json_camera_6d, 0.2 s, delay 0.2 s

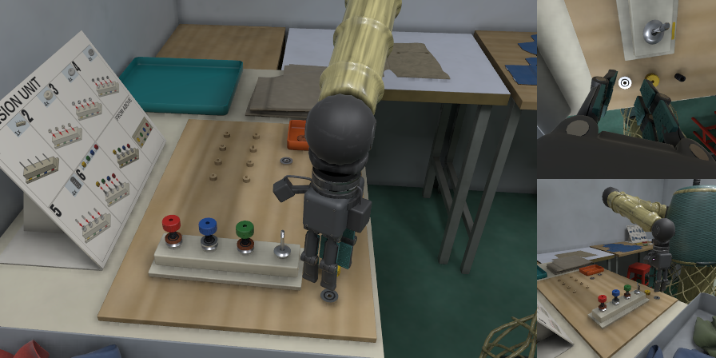R 89 127 758, 0 81 58, 53 -49 69, 40. Base. Camera 1426, 0 -81 -58
{"arm": {"position": [0.089, 0.127, 0.758], "rotation": [-0.847, -0.308, 0.434, 0.532, -0.495, 0.687], "gripper": 0.040}, "base": [0.000, 0.000, 0.000]}

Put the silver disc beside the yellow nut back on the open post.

{"arm": {"position": [0.096, 0.145, 0.766], "rotation": [-0.852, -0.304, 0.427, 0.524, -0.498, 0.691], "gripper": 0.040}, "base": [0.000, 0.000, 0.000]}
